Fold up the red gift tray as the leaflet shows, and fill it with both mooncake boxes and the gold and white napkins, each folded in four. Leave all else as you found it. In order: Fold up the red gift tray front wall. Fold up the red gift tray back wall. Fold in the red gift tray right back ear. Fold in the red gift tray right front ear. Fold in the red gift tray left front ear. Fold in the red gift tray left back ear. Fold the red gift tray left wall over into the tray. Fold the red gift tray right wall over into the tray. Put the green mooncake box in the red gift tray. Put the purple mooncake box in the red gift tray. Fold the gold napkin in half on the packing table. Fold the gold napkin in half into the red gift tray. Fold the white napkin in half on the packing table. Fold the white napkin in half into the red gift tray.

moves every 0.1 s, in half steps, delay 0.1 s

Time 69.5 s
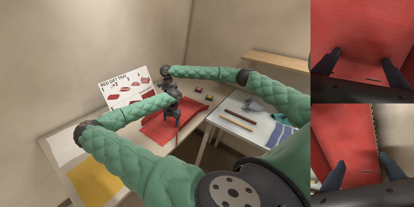C536 R536661486526594479428533561066e643600461 L532680440500600500576500435085e438622357

R513506589518500522500
R512510593520500524483
R513514589520500524500
R515514586520500522489
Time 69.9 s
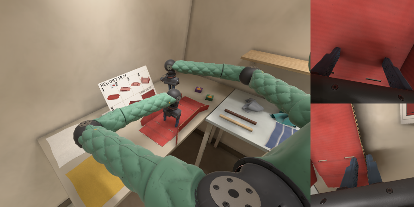C536 R538660503512599490425516564012e649598461 L532680440500600500576500435085e438623357

R527520581515500515500e514512499
R539528567507500509500
R534548545504500504500
R522564522
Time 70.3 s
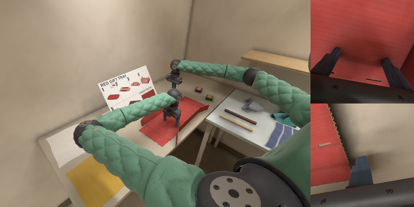C536 R543664520501600499424502564000e655600461 L532680440500600500576500435085e437623357

R512550505
R504518500
hold
hold
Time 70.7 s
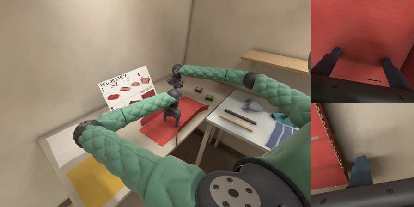C536 R547674523500600500424500564000e656605460 L532680440500600499576500435085e437623357

hold
hold
R498498498
hold
hold
R498498498
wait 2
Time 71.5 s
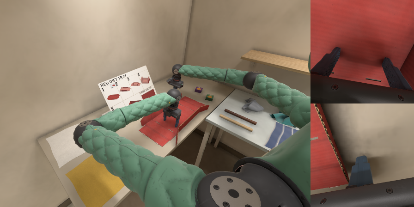C536 R546674523500600500424500564000e656605460 L532680440500600500576500435085e438623357

R521496492
R542496483
R552496474
R547498464e543502495
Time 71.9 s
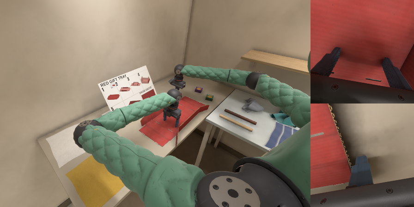C536 R552674521500600500424500565000e661605460 L532680440500600500576500435085e438623357

R540498453
R531498444
R521500436
R508500430
